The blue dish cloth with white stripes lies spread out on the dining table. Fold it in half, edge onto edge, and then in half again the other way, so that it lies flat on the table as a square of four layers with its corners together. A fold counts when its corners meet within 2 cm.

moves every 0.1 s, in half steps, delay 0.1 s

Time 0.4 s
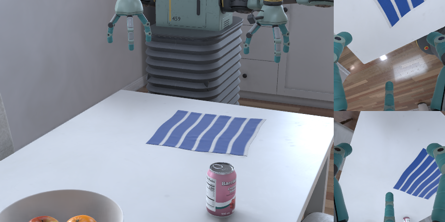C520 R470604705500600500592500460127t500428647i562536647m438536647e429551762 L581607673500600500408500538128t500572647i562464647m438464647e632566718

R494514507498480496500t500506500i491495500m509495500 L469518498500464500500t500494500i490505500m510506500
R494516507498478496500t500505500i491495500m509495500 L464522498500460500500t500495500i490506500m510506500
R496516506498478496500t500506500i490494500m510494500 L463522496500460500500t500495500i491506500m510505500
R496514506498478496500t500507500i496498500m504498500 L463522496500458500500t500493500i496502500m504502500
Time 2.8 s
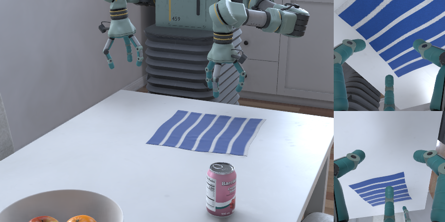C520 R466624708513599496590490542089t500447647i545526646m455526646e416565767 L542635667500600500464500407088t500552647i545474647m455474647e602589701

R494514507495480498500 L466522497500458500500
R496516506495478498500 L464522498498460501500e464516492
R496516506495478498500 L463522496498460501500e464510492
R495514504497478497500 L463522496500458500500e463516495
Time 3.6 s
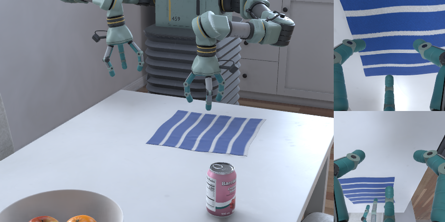C520 R464630709516599495577491563089t500447647i545526646m455526646e413570769 L530644665500600501513501401088t500552647i545474647m455474647e591595699

hold
L496500502500496500500
R499498503
hold
hold
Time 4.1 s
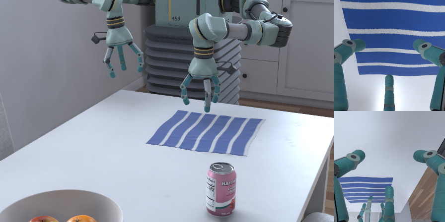C520 R464630709516598495575491565089t500447647i545526646m455526646e413570769 L528645665500600500518500402088t500552647i545474647m455474647e590595699

hold
hold
hold
R500494504 L502494504
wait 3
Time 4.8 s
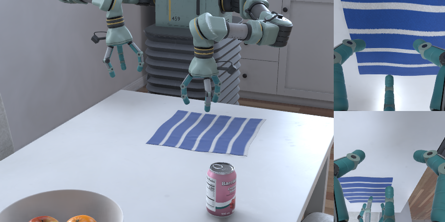C520 R464630710516598495575491565089t500447647i545526646m455526646e413570770 L529645665500600500518500402088t500552647i545474647m455474647e590595699

L499498503
L499510503
L500526500
L500548500
L500560500
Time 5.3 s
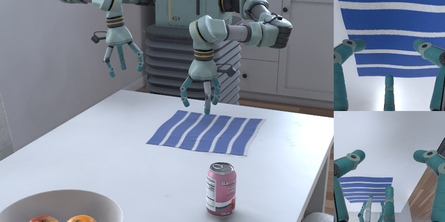C520 R464630710516598495575491565089t500447647i545526646m455526646e412570770 L529649665500600500518500402088t500552647i545474647m455474647e590598700

L500560500
L501550502
L501536502497500499500
L499522503
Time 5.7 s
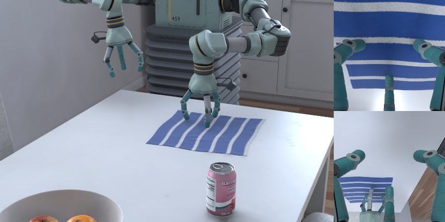C520 R464630710516598495575491565089t500447647i545526646m455526646e412570770 L529659664500600501518501402088t500552647i545474647m455474647e589603700

L499510507
L498504514
L494504527
L491504539i500499500
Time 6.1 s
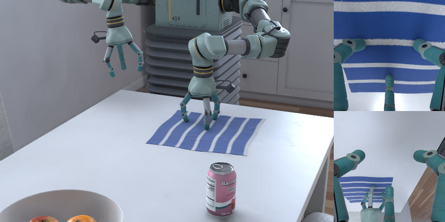C520 R464630710516598494575491565089t500447647i545526646m455526646e413570770 L528660665500600500518499402087t500552647i545475647m455475647e589604701

L488504551m499498500
L488504558
L488504558i501498500e504500500
L489502551e500502500
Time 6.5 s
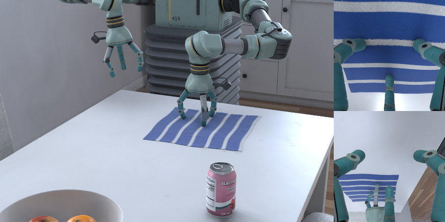C520 R464630710516598495575491565089t500447647i545526646m455526646e413570770 L526660675500600499518499402088t500552647i545475646m455474646e591605701

L491502539i501497500e500500500
L495500528e496508502
L498490516m499498500e497496499
L500474509
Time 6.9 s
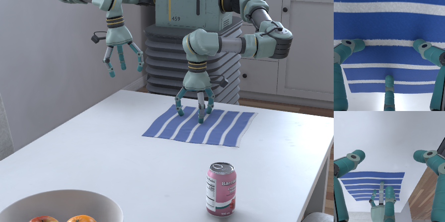C520 R464630710516598495575491565089t500447647i545526646m455526646e413570770 L525660680500600500518500402089t500552647i546473646m454474646e592605702

L500446504i500500501m500499500
L499430503i500501500m500501500
L501444502
hold
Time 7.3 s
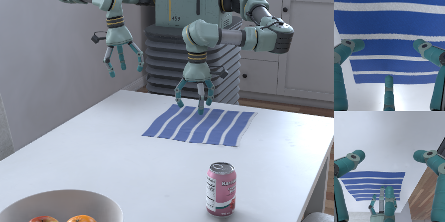C520 R464630710516598495575491565089t500447647i545526646m455526646e413570770 L525650680500600499518499402089t500552647i546473647m454473646e592599700

L501492502
Lm501500500
hold
R503498501 L501496502
R511500495499500498500 L507494497501500502500
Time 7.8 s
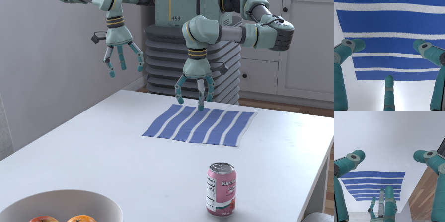C520 R464630710516598495575491565089t500447647i545526646m455526646e413570770 L525650680500600500518499402089t500552647i546473646m454473646e592598700

R523504483498500496500 L516492491502500505500
R546510465498500495500 L530488478505498511500
R564514446497500493500 L544486465505498515500
R580518434496498491500 L553482457505500517500
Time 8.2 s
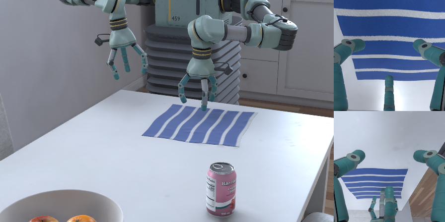C520 R471632704520598494575489565089t500447647i545526646m455526646e418572764 L529648677495600502519503402089t500552647i546473646m454473646e597598701

R585520430496498491500 L557480455506500519500
R587520429496500491500 L557478455506500519500
R585520430496500491500 L557478455507500521500
R583520431493500490500 L557480455506500519500
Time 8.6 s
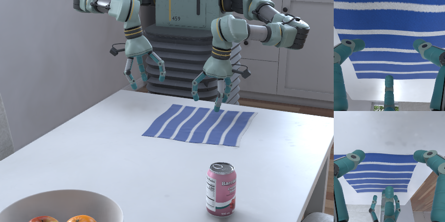C520 R487636690525596492574486566089t500447647i545526646m455526646e433577753 L539645668483598506518510402089t500552647i546473646m454473646e607598704

R583520431493500490500 L555480456506498519500
R577518436496500491500 L550480460504498518500
R568516446496500491500 L546482465505500515500
R548510461 L533486475503500512500
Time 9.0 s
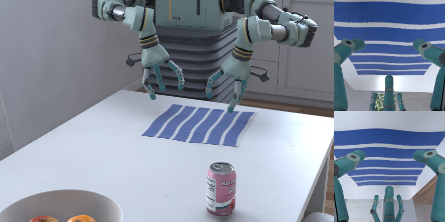C520 R501640677531595490573483566089t500447647i545526646m455526646e450582746 L548642660471595510517515403089t500552647i546473646m454473646e612597706

R531506476 L521490484501500508500
R515502489 L508494494
R506498499497500499500
hold
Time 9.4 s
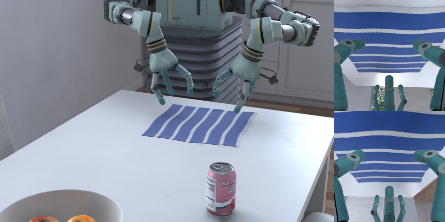C520 R506641673532594489573483567089t500447647i545526646m455526646e457583744 L551641657468594511516517403089t500552647i546473646m454473646e613596706

R498496505
hold
hold
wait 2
L497496503
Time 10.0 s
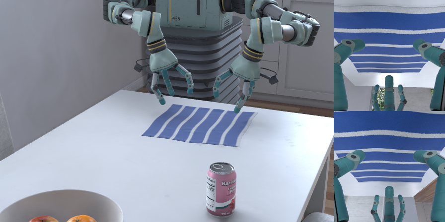C520 R506641673532594489572483567089t500447647i545526646m455526646e456583744 L551641657468594511516517403089t500552647i546473646m454473646e613596706

hold
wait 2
Lt500489500i492505500m497499500
Lt500482500i489507500
Li489506500
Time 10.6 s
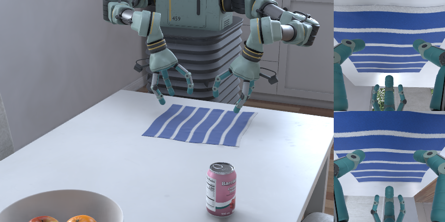C520 R506641673532594489572483567089t500447647i545526646m455526646e456583744 L551641657468594511516517403083t500546647i542476647m453473646e613596706

Li490506500
Li493504500m499499500
hold
hold
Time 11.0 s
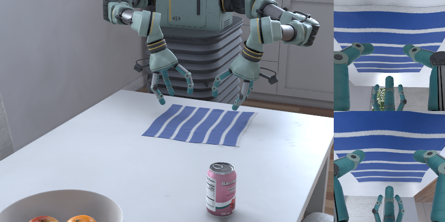C520 R506641673532594489572483567089t500447647i545526646m455526646e456583744 L551641657468594511516517403068t500534647i532482647m452472646e613596706

hold
hold
Rt500518500i489494500m497502500
hold
Rt500515499i489494500
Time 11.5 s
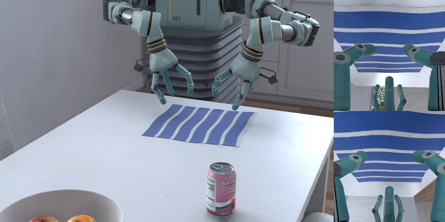C520 R506641673532594489572483567076t500460647i538522647m453527646e456583744 L551641657468594511516517403067t500534647i530483647m451472646e613596706

Ri491495500
Rt500502500i494496500
hold
hold
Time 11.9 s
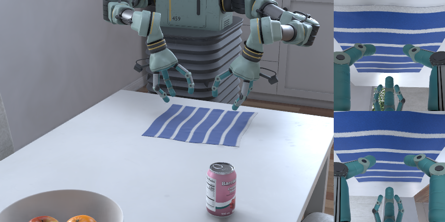C520 R506641673532594489572483567067t500466646i530518647m452528646e456583744 L551641657468594511516517403067t500534647i530483647m451472646e613596706

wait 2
R499514503 L500512504
R498532501 L500532504
R498558501 L500556504
R498572501 L499570503500498500500
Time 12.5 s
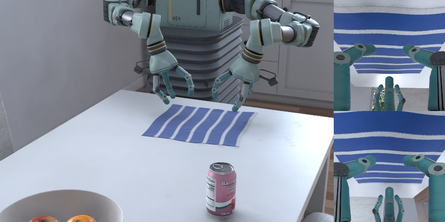C520 R506645673532594489572483567066t500466647i530517646m452528646e457586744 L551645658468594511516517403067t500534647i530483647m451472646e613599707

R499572503 L499570503
R499560503 L499558503
R499540503 L499540503500500500500
R500526504 L500524504
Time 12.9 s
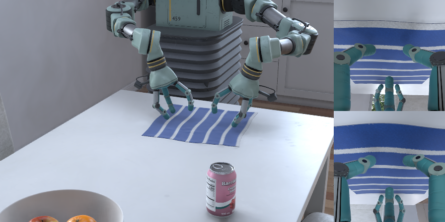C520 R506657673532594489572483567066t500466647i530517646m452528646e459594744 L551657657468594511517517403067t500534647i530483647m451472646e612605708

R498512505 L499510503
hold
hold
Rt500504500i497498500m504498500 L501508502t500496500i497502500m504502500
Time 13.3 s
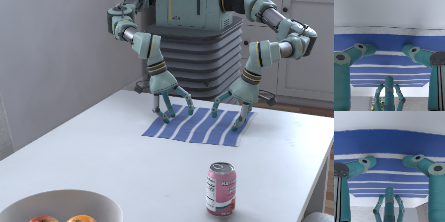C520 R505659673532594488572484567065t500467646i529517646m452528646e459594744 L551659657468594510517516403066t500534647i529483646m451472646e612605708

R498508505m504497500 Lt500495500i496503500m505503500
R496508506t500504500m504497500 L503508503
Rt500504500i497497500m504497500 Lt500496500i497503500m504503500
R497506508m505497500 L504506505t500496500i497503500m504503500
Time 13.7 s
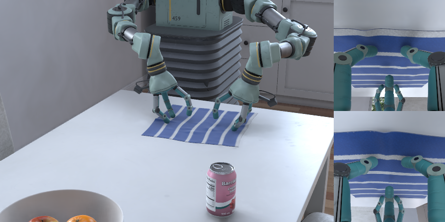C520 R505659672532594488572484567058t500470646i526516646m456525646e459594744 L551659657468594510517516403057t500529646i525484646m456474646e612605708

R497506508t500503501i498497501 L504506505t500496500i497503500m504503500
R497506508t500503501i498497501m504498500 L504506505t500496500i497503500m505502500
R495506509t500503501i498497501m504498500 L504506505t500497501i497503501m505502500
Rt500504500i497497500m504498500 L504506505t500497501m504502500
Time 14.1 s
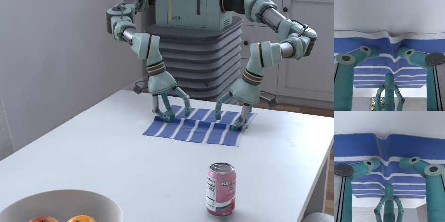C520 R504659673532594488572484567050t500474646i522514646m460523646e459594744 L552659657468594510517516403048t500524646i522487646m460477646e612605708

R497508508t500504500i497497500m504498500 L504506505t500497501i497503501m504503500
R497506508t500504500i497497500m504498500 L503506503t500496500i497503500m504503500
R497506508t500503501i497497501m504498500 L505506502t500496500i496503500m504502500
R496506506t500503501i498497501m504498500 Lt500496500i496503500m504502500
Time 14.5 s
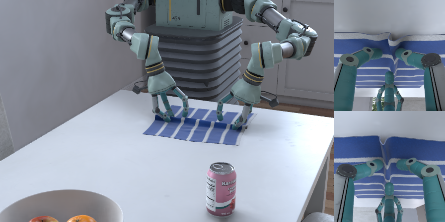C520 R504659673532594488572484567038t500481646i517511646m465520647e458595745 L552659657468594510517516403036t500519646i517489646m465480647e613605708

R496506506t500503501i497497501m504497500 L504504505t500497501i497503500m504502500
R497506508t500503501i497496500m504497500 L504504505t500497501i497503500m504502500
R497506508t500504501i497496500m504497500 L503504503t500497501i497503500m504502500
R497506508t500504501i497496500m504498500 L503504503t500496500i497503500m504502500
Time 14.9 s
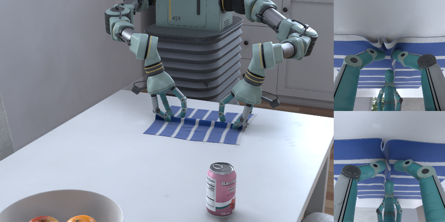C520 R503660673532594488572484567027t500486646i513509646m470517647e457595745 L553660656468594510517517403026t500513646i512492646m470483647e613605708

R497506508t500504500i497497500m504498500 L504504505t500496500i497503500m504502500
R497506508t500504500i497497500m504498500 Lt500496500i497503500m504502500
Rt500504500i497497500m504498500 Lt500497501i497503500m504503500
Rt500503501i497497501m504498500 Lt500497501i497503500m504503500
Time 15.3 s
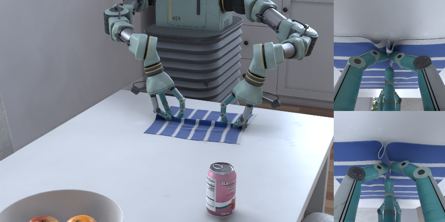C520 R503660673532594488572484567017t500491646i509506646m473515647e456595745 L554660656468594511517517403017t500509646i509494646m474485647e613605708

Rt500504500i497497500m504498500 Lt500496500i496503500m504503500
Rt500499500i500499500m504498500 Lt500495500i496504500m504502500
Rt500500499m504498500 Lt500494499i499502499m504502500
R501502506m504497500 L500502504t500499499m504502500
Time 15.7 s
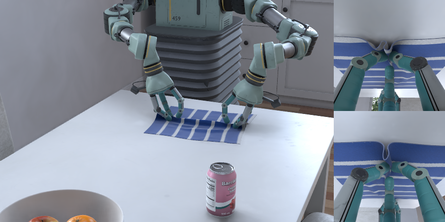C520 R502660673532594488572483567013t500492647i508506647m478513647e456595745 L554659656468594510517517403011t500507648i508494648m479488647e613605708

R501496506m504497500 L500498504m504502500
R500486504m504497500 L500486504m504502500
R500476504m505498500 L500476504m504503500
R500464504m505498500 L500464504m504503500e497494497
